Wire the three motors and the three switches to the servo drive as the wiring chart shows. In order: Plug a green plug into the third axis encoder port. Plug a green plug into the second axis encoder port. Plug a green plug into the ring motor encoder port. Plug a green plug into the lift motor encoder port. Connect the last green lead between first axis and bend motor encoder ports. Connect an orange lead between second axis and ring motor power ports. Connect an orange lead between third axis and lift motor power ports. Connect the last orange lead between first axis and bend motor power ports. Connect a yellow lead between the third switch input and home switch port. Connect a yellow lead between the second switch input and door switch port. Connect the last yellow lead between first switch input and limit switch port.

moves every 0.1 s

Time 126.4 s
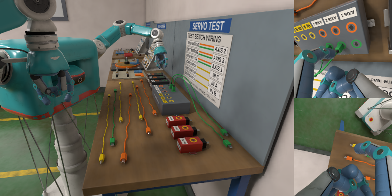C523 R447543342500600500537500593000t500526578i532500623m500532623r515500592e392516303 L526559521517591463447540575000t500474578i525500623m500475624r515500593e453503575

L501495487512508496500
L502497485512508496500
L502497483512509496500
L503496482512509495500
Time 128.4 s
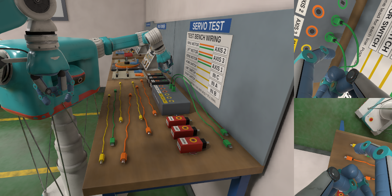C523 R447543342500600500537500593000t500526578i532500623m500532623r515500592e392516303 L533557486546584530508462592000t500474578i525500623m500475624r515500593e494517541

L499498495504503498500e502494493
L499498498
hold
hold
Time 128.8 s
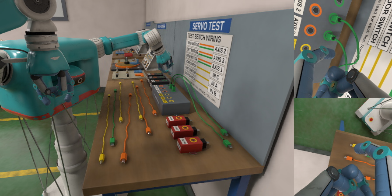C523 R447543342500600500537500593000t500526579i532500623m500532623r515500592e392516303 L533557485548582532510459591000t500474579i525500623m500475624r515500592e495515539

hold
B499500500
B491500500
B477500500
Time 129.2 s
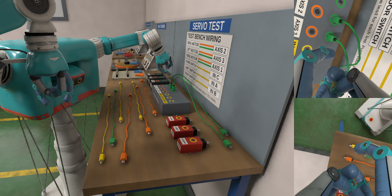C523 R445543342499600500537500593000t500526578i532500623m500532623r515500592e390516304 L531557486547582532510459591000t500474579i525500623m500475624r515500592e493515540

B463500500
B453500500
B450500500
B452500500
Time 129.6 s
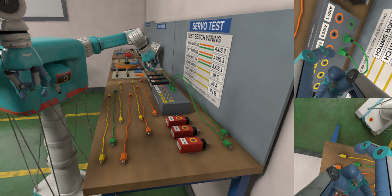C523 R425542350500600500537500593000t500526579i532500623m500532623r515500592e373516311 L511556494548582532510459591000t500474579i525500623m500475624r515500593e475515547

B459500500
B472500500
hold
B497500505
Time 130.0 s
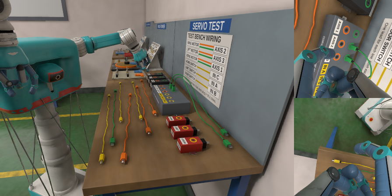C523 R416542354500600500537500593000t500526578i532500623m500532623r515500592e361516315 L503556497548582532510459591000t500474579i525500623m500475624r515500592e464515551

B499500512
B500500521
B501501529
R500499501 B501502537
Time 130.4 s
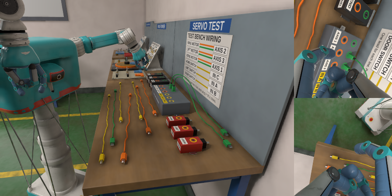C523 R423542357500600500531500595000t500526579i532500623m500532623r515500592e369516315 L499556506546582535504459591000t500474578i525500623m500475624r515500593e459515557

L501500501 B501502544
B500503550
B500505555
R500498501 B501507561
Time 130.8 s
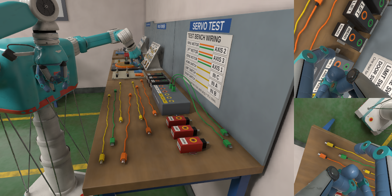C523 R438543368500600500515500599000t500526579i532500623m500532623r515500592e390516317 L489556527540582542489459591000t500474579i525500623m500475624r515500592e443515569

B500509566
B500511569
L499498500 B499513572
B498516570
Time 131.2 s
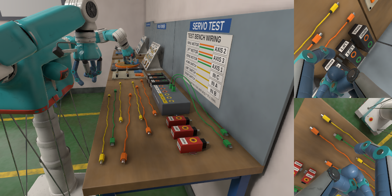C523 R457543386500600500493500600000t500526578i532500623m500532623r515500592e421516325 L472557552529582549469459586000t500474579i525500623m500475624r515500592e417515583

B498519572
L499498500 B498521577
L499499501 B497524576
B497527576
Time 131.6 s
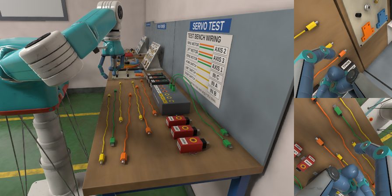C523 R472543408500600500470500595000t500526579i532500623m500532623r515500592e451516341 L448557574517582555450459577000t500474579i525500623m500475624r515500592e387515591

R499498500 B499530579
L500499501 B500532578
B501535572
B503538569
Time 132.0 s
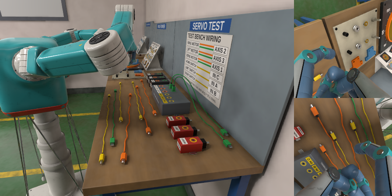C523 R481542433500600500449500586000t500526578i532500623m500532623r515500592e476516363 L419557589504582557434459563000t500474579i525500623m500475624r515500592e356515591

B504540568
B506542554
B506544544
B506546534
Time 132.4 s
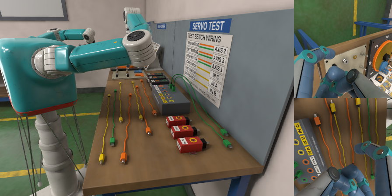C523 R485542459500600500432500573000t500526579i532500623m500532623r515500592e496516391 L391557597491582557422459547000t500474578i525500623m500475624r515500593e327515586

R500499499 L501498500 B505548522
B505550515
B504551512
R498498499 B503552504
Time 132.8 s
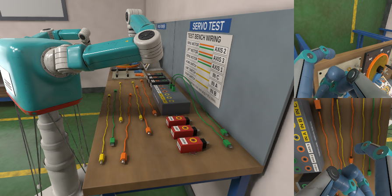C523 R486543470500600500426500567000t500526579i532500623m500532623r515500592e503516405 L381557600487582556418459541000t500474579i525500623m500475624r515500592e317515582

L500499499 B502553500
B502553501
B510553501
B524553499
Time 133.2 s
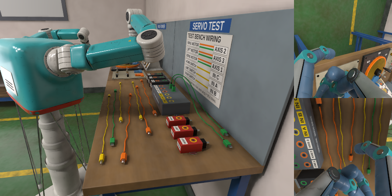C523 R486542475500600500424500565000t500526578i532500623m500532623r515500592e506516410 L377556602485582556417459538000t500474579i525500623m500475624r515500592e314515582

R502500503 B539552485
L505501503 B548550480
B553549479
R498497498 B552549478
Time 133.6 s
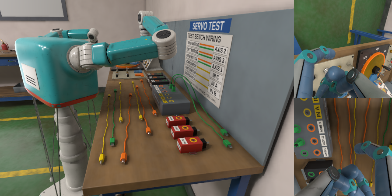C523 R501543493500600500423500564000t500526579i532500623m500532623r515500592e519516426 L391557619484582555417459537000t500474579i525500623m500475624r515500592e325516597

L498497498 B546548477
B535547477
B520547477
hold
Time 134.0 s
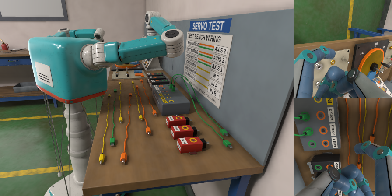C523 R508543502500600499423500564000t500526578i532500623m500532623r515500592e528516437 L398557628484582555417459537000t500474579i525500623m500475624r515500592e334515607

hold
hold
hold
hold
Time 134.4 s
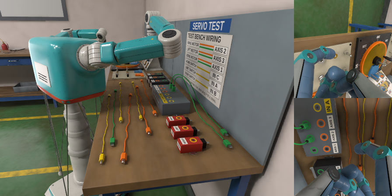C523 R508543497500600500426500567000t500526579i532500623m500532623r515500592e525516431 L405557628487582556419459541000t500474578i525500623m500475624r515500593e340515610

R499498499
L499497498
hold
hold
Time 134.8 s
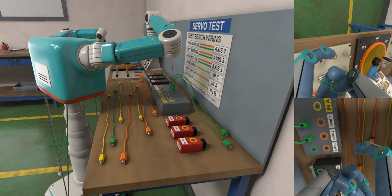C523 R508543497500600500426500567000t500526579i532500623m500532623r515500592e526516432 L404557628487582556418459541000t500474579i525500623m500475624r515500592e339515610

B500500500
B497500506
B492500520
B485500536
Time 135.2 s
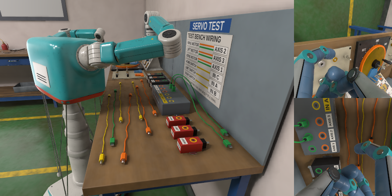C523 R506543498500600500424500565000t500526578i532500623m500532623r515500592e525516432 L399557626485582555417459539000t500474579i525500623m500475624r515500592e336515608

R498498499 L497497498 B481500556
B481501562
L499500501 B484502557
B490503542
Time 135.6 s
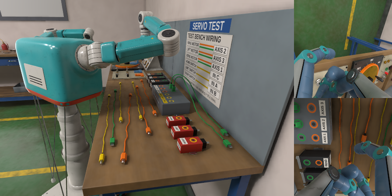C523 R499543505500600500418500557000t500526579i532500623m500532623r515500592e525516443 L378557620479582554414459529000t500474579i525500623m500475624r515500592e317515594

hold
R501499500 L502499500
R501499499 L502499500
L500497498
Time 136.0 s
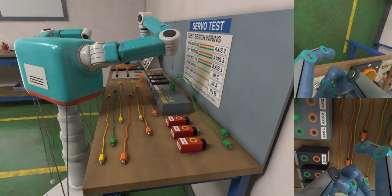C523 R498543509500600500415500553000t500526578i532500623m500532623r515500592e526516448 L372557619477582553412459526000t500474579i525500623m500475624r515500592e312515590

hold
hold
B500500500
Ri493500500m500493500
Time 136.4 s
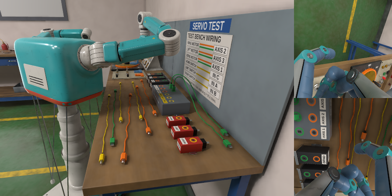C523 R498543509500600500415500553000t500526579i532500623m500532623r515500592e526516448 L372557619477582553412459526000t500474578i525500623m500475624r515500593e312515590

hold
hold
hold
hold
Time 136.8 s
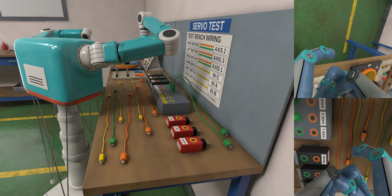C523 R498543508500600500415500553000t500526579i526500623m500526623r515500592e526516448 L372557619477582553412459526000t500474579i525500623m500475624r515500592e312516590

hold
hold
hold
hold
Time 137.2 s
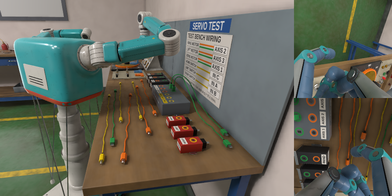C523 R498543508500600500415500553000t500526578i525500623m500525623r515500592e526516448 L372557619477582553412459526000t500474579i525500623m500475624r515500592e312516590

hold
R498498499501499501500
R495499500501498503500
R493500500501496505500
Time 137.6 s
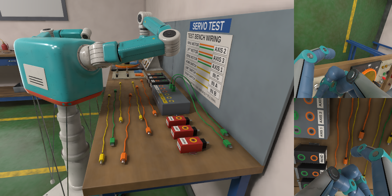C523 R496543509497600501414497551000t500526579i525500623m500525623r515500592e526516447 L372557619477582553412459526000t500474579i525500623m500475624r515500592e312515590

R490501501503495507500e500499494
R487501501504494509500
R485499501505492511500e500498491
R482498502506491513500
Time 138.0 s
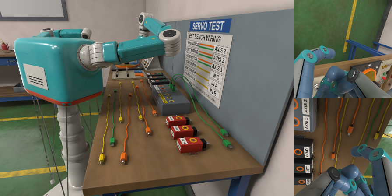C523 R490544510482598506411481541000t500526578i525500623m500525623r515500592e527516444 L372557619477582553412459526000t500474579i525500623m500475624r515500592e312515590

R479497503508491515500e500499488
R478496504509491517500e499497486
R477492504511492518500
R476488506513493519500e499499485
